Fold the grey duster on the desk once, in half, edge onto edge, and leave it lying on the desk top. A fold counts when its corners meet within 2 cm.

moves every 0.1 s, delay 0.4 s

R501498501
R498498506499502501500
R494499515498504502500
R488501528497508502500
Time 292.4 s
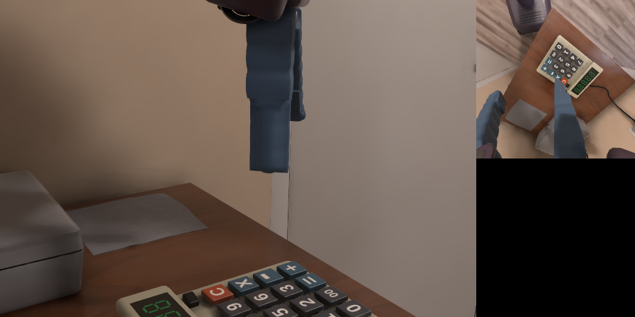C517 R508538371501600500479500402116e547415373

R482503539496511503500
R479505544495513504500
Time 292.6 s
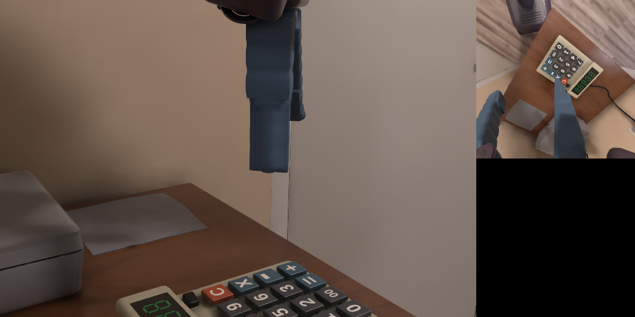C517 R507538371501600500478500402116e547415374

R478507544495513505500
R478510544496513505500
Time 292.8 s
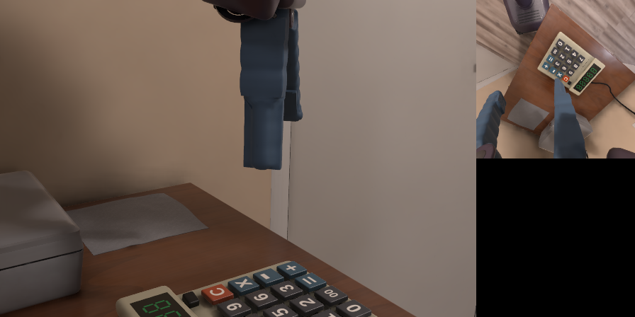C517 R505538377499600498473498404116e545416380

R479512543496513504500
R480514542495514505500
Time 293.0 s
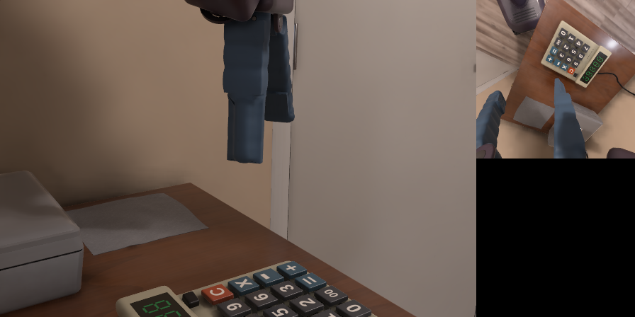C517 R500540386497600494464493407116e543418390

R480516542495514505500
R480518541496514505500
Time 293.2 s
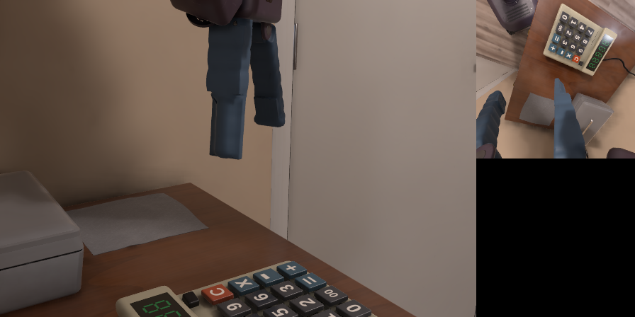C517 R495542395493599491455489411116e541421399

R480520540496513505500
R481522539496513505500
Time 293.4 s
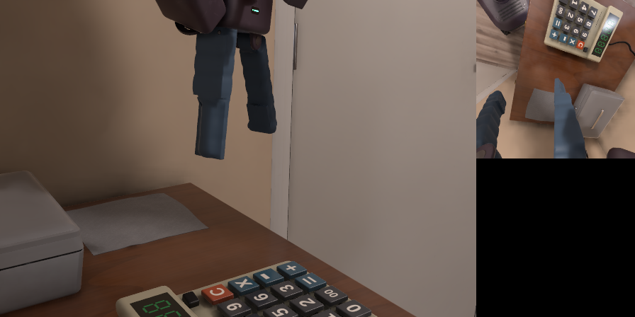C517 R490545404490599487447484417116e540426408

R480523539496514505500
R481525537496514505500
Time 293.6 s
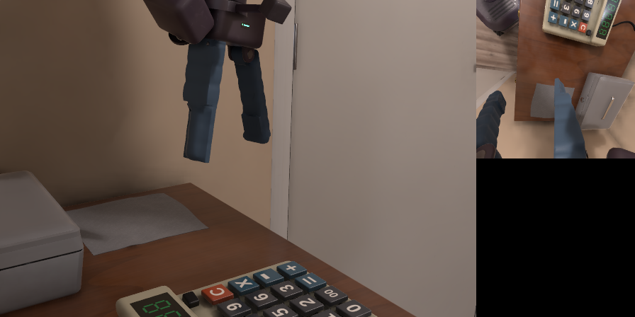C517 R485549414485598485439479424116e539431416

R481526536496513505500
R485524530497511505500
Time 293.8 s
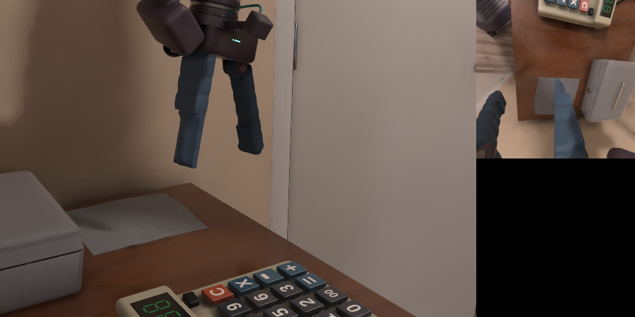C517 R481554422481597483433475431116e538438423

R489519522498509504500
R493511512499506503500
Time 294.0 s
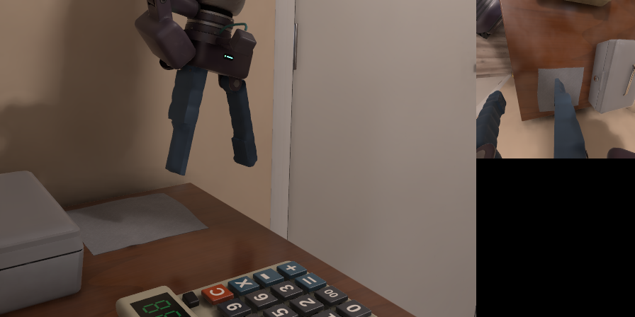C517 R476560431477596481427470439116e537446429

R497504503
hold
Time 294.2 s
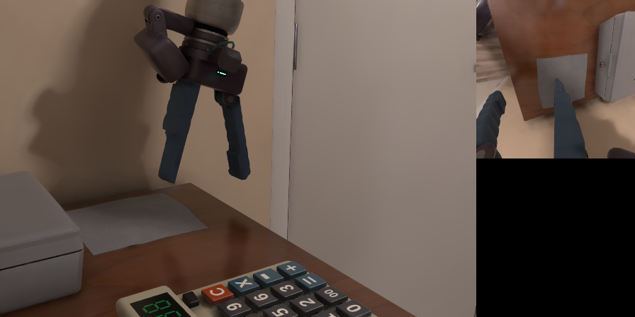C517 R473566438473594480423467446116e536455433

hold
hold
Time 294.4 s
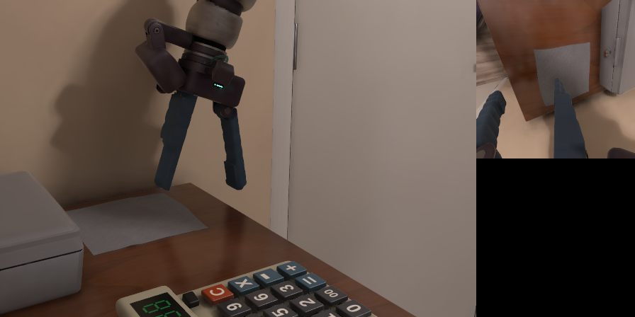C517 R471569441471594480421465450116e536459435

hold
R501498499
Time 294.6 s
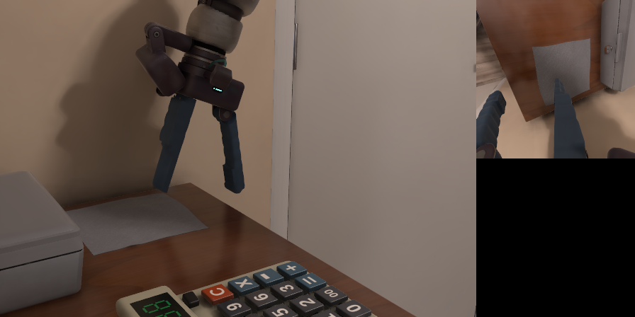C517 R471569441470593481421464451116e536459435

R501497498
hold
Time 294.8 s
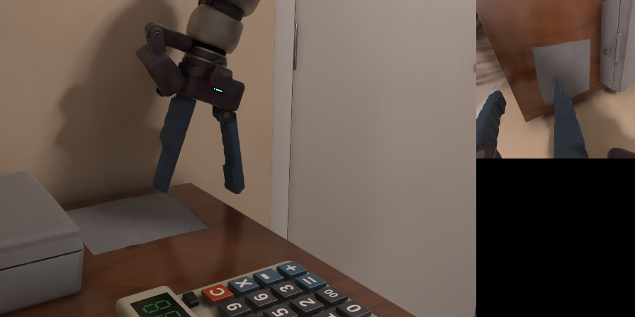C517 R471569441470593481421464451116e536459435

hold
hold
R503508495497501505500
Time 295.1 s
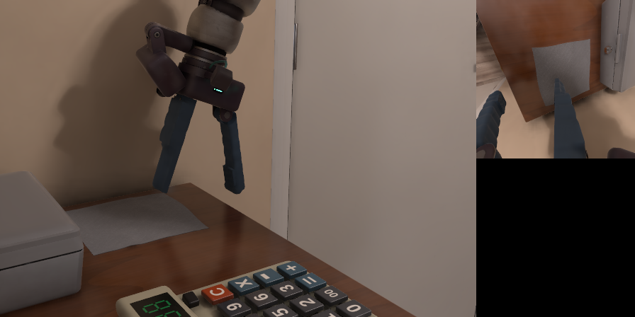C517 R471569441470593481421464451116e537459435

R506517492494502509500
R506518496496502507500
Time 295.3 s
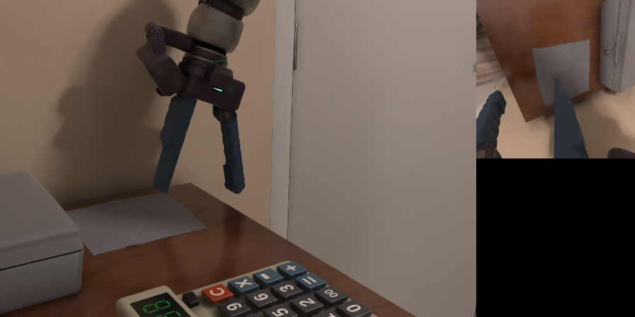C517 R471569441470593481421464451116e537459435

R503513499499501503500
R500508500
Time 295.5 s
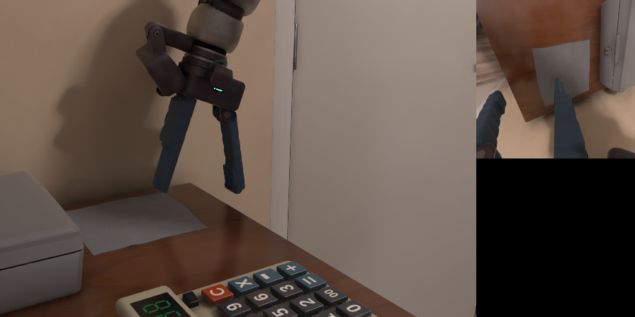C517 R471569440469593480421463451116e537459436

R502504499500500501493
R512502500496499506500
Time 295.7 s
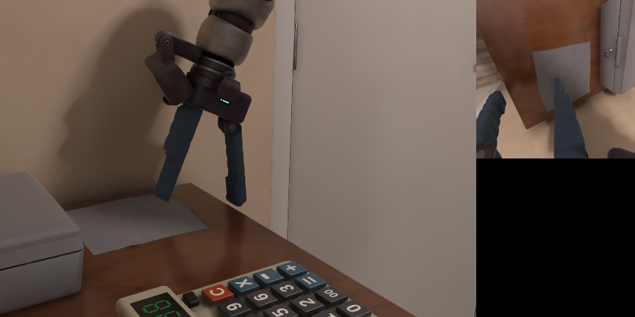C517 R472574438462590476423456454116e540462438

R523501502493499511484
R528501504493499511500
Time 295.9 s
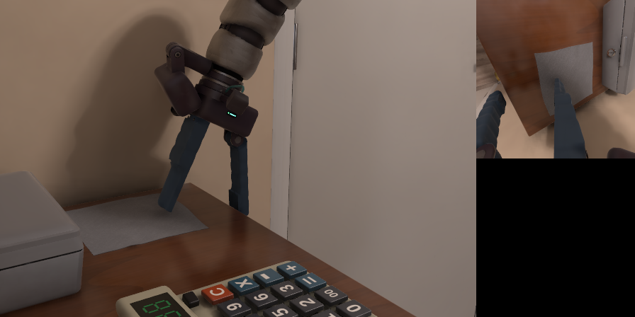C517 R472577439461589476423454455116e540464438

R527501502495498508479
R526501502496498506500
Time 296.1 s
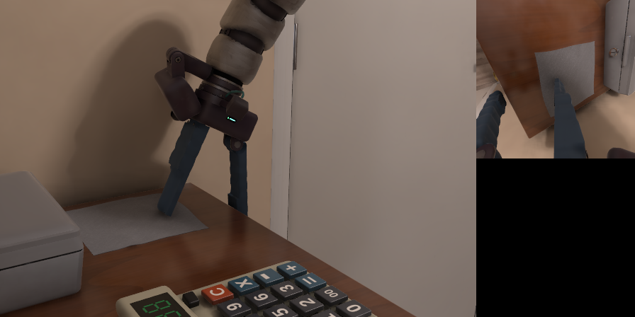C517 R473578438460588476424453455109e542465440

R528501502496498506472
R528501502497498504500
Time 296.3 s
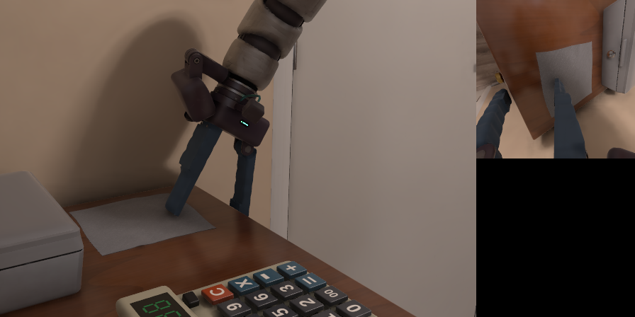C517 R478578439451582470430443458096e549466445

R527501503499498501462
R522501502
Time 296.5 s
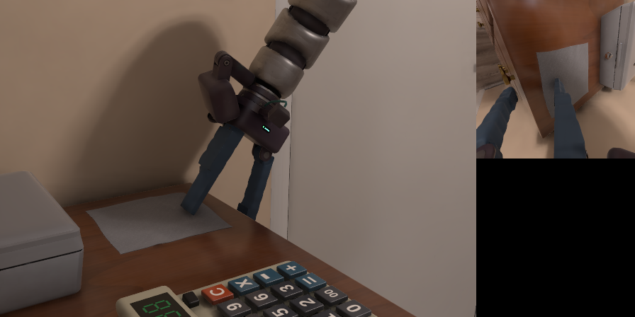C517 R483578440447578467434437459079e555468448

R516501501
R510501500
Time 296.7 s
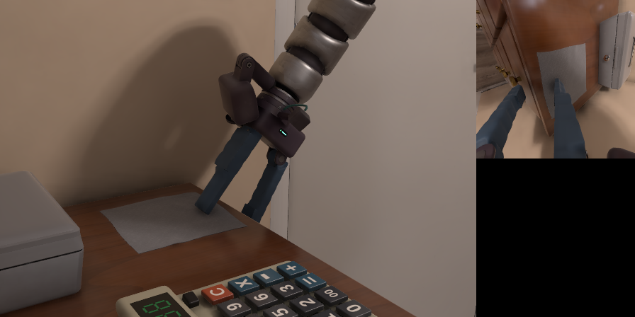C517 R489577440443574464437433460060e561469451

hold
hold
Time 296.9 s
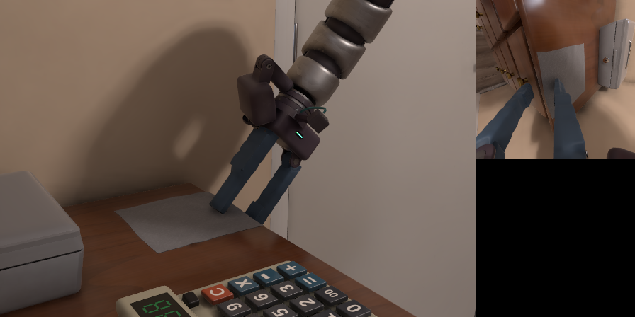C517 R494577441443573464438432460039e565468453

R502501499500499499486
hold
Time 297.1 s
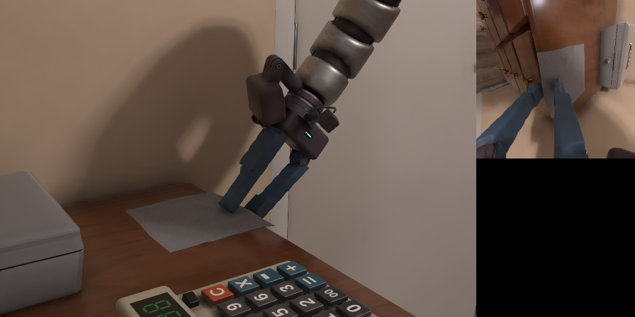C517 R496577441443574463438432460030e566468454

hold
hold
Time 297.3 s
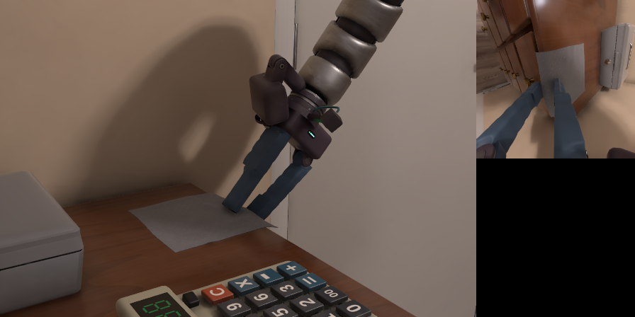C517 R496577441443574463438432460030e566468454

R502501499501500499484
hold
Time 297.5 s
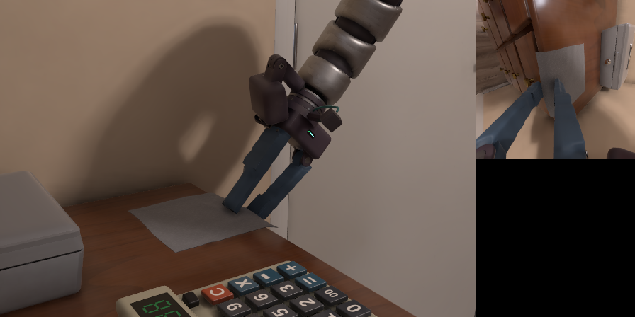C517 R496577441444574463438432460020e566468454

hold
hold
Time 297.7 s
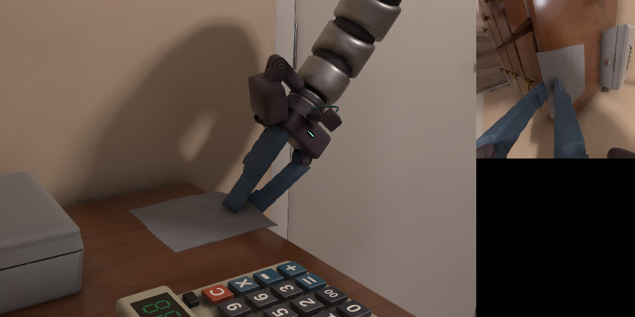C517 R497577441444574463438432460016e566468454

R502501498501500499500
R499499497504500493500
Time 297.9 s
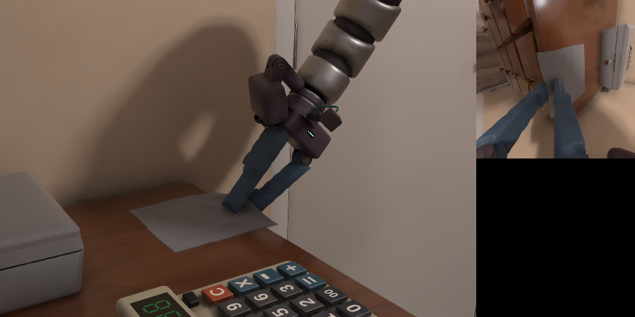C517 R496577441444574463438433459002e565468454

R497496495508500486500
R496494495511500483500
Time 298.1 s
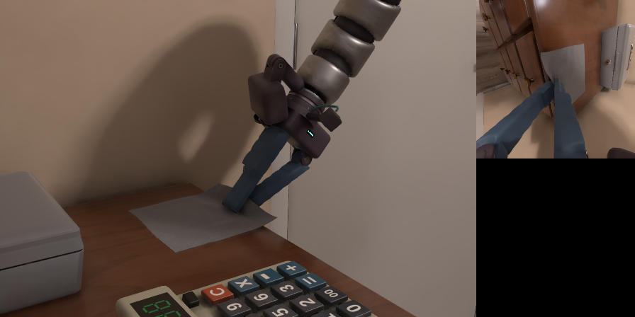C517 R496577441444574463438433459002e565468454

R496493498512500483500e465471474
R498495498511500484500e467480470
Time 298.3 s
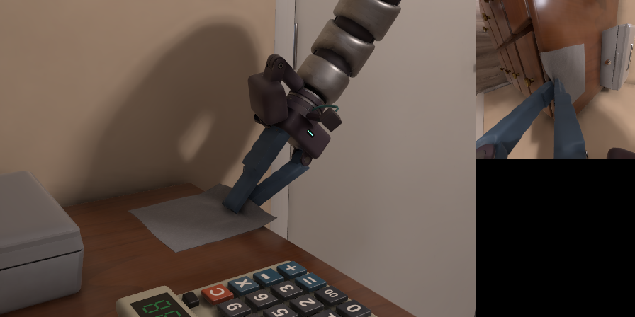C517 R497577441445575464437434459002e564466454

R497495497512500484500e466485465
R497494498512500484500
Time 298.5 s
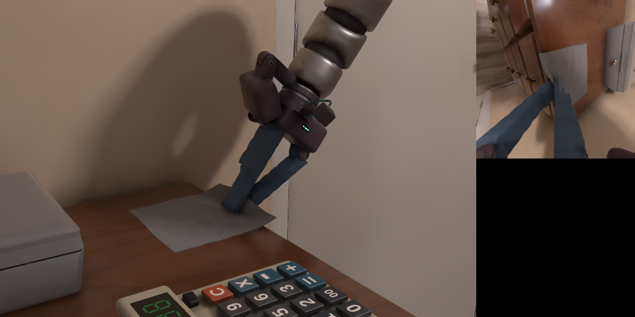C517 R496577440454583469430445455002e557458451

R496493497511501484500
R498494496510501484500
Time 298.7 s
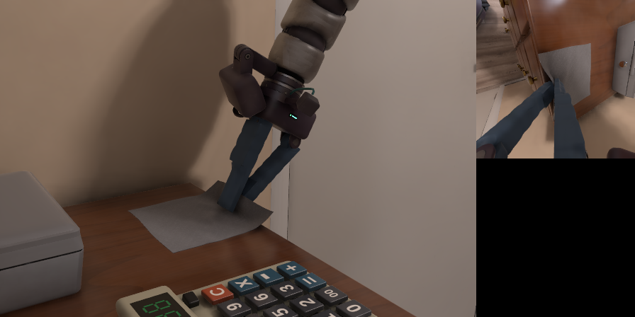C517 R495576440465591476424458450001e550454444

R498495497510501484500
R498496497510500484500
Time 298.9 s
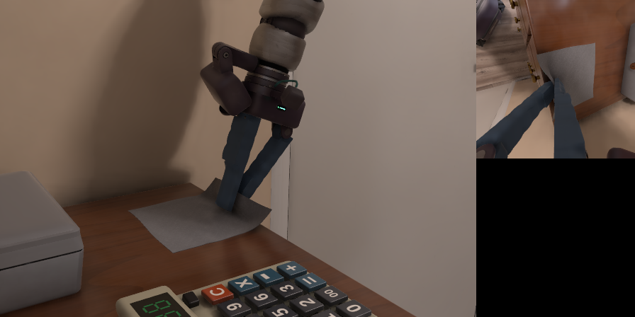C517 R495575439477596484420472447001e543451437

R496494497510500485500
R497495496508500487500
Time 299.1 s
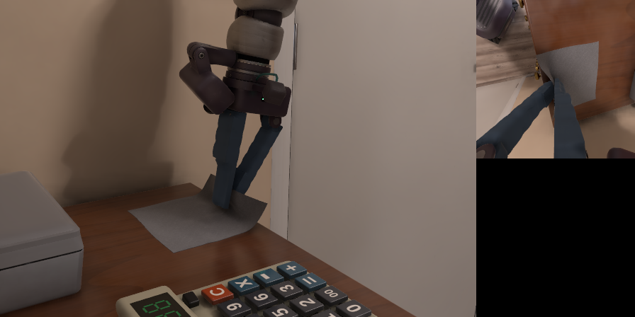C517 R494574439489599493417486445001e537451429

R496494495507500490500
R496495495506500492500
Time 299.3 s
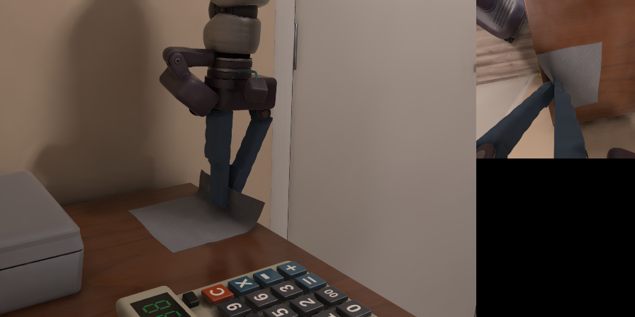C517 R493573439501600500416501445001e531454423

R491494492502500497500
R487495489498500502500
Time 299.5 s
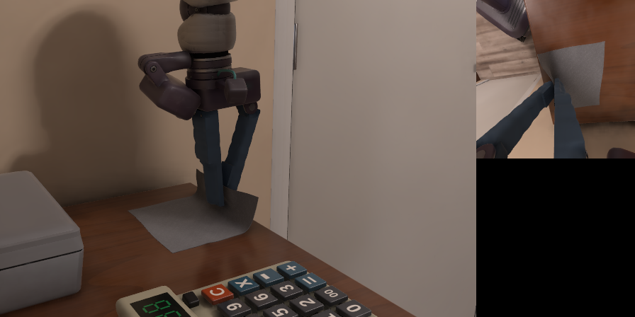C517 R492572438512599507417514446001e527459418

R482494488496500506500
R480498486494500509500
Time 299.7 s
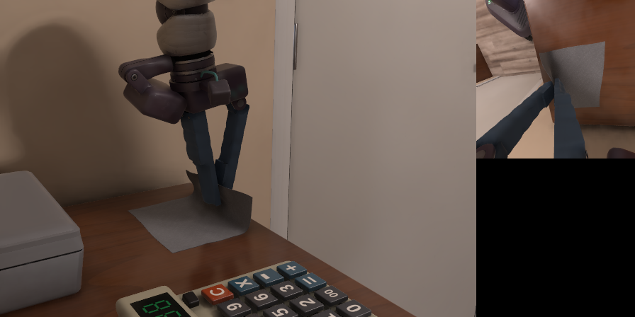C517 R491571437518598512418522446001e524465414

R481501488494500509500
R485503490495500507500
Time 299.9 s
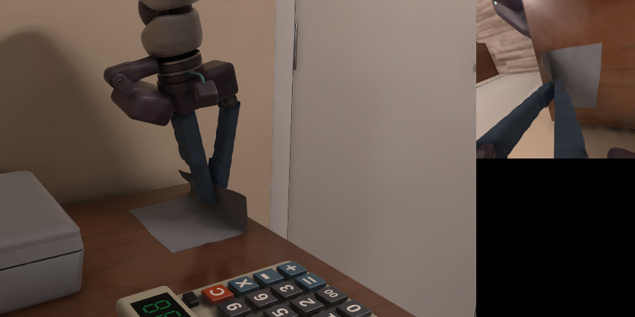C517 R488570436520597513419523447001e524467413

R487504492497500505500
R490505492498500504500
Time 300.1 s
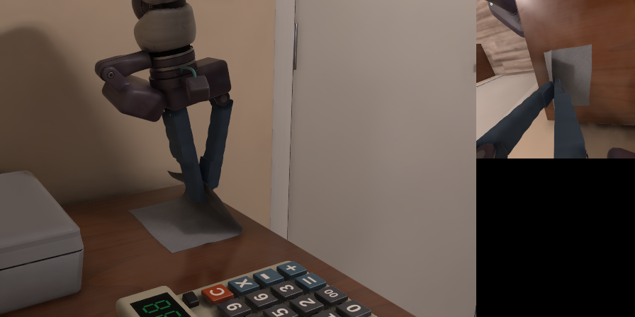C517 R484569433515598510418518446001e524466413

R494503495
R499500498499500501500
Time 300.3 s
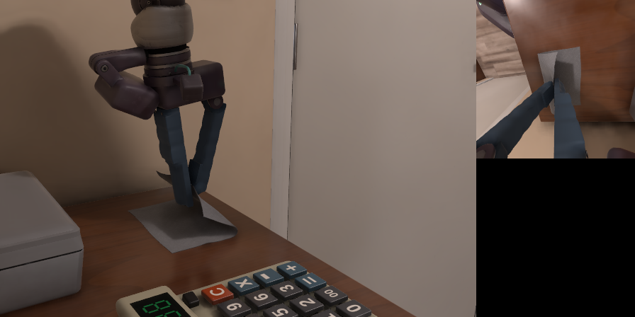C517 R480570430509599506417511446001e524466414

hold
hold
